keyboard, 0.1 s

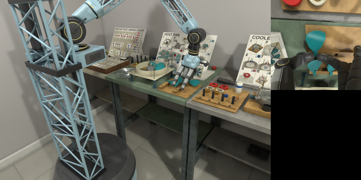R 293 491 1066, -11 99 9, -68 -1 -74, 5, tips 0 -16 158, 30 117 163, 0 12 160, -30 117 163. Camera 1322, -4 45 89, 100 8 0

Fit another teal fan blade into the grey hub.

> x5
